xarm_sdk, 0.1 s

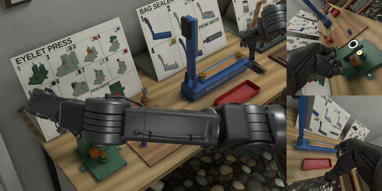R 466 89 279, 0 0 -100, 100 0 0, 81, tips 13 -10 103, 18 89 104, 3 89 105, -11 90 102, -24 88 86. L 307 619 109, -1 0 -100, -64 77 0, 17, tips 15 -24 104, 21 -53 105, 4 -54 105, -8 -36 47, -18 -35 43. Base. Camera -425 475 939, 73 -5 -68, -5 -100 1
right.set_servo_cartesian([465.7, 88.7, 278.9, -179.9, 0.0, 89.9])
right.set_gripper_position(850)
right.move_thumb(12.5, -10.3, 103.3)
right.move_index(17.8, 89.0, 104.3)
right.move_middle(3.3, 89.5, 105.3)
right.move_ring(-10.6, 89.9, 102.2)
right.move_little(-23.7, 87.8, 85.8)
left.set_servo_cartesian([306.9, 618.9, 108.6, 179.9, -0.3, -140.0])
left.set_gripper_position(181)
left.move_thumb(15.4, -23.6, 104.5)
left.move_index(21.0, -52.9, 104.7)
left.move_middle(4.4, -53.8, 105.3)
left.move_ring(-8.3, -36.1, 46.7)
left.move_little(-18.3, -35.3, 42.5)
base.move(0.0, 0.0, 0.0)

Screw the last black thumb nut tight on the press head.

right.set_servo_cartesian([465.8, 88.7, 278.9, -179.9, 0.0, 89.9])
left.set_servo_cartesian([307.0, 619.3, 109.4, 179.9, -0.3, -140.2])
left.set_gripper_position(49)
left.move_thumb(15.4, -22.6, 104.5)
left.move_index(20.8, -54.0, 104.7)
left.move_middle(4.4, -55.0, 105.4)
left.move_ring(-8.4, -35.6, 47.1)
left.move_little(-17.8, -34.9, 42.8)
base.move(0.1, -0.1, 0.0)
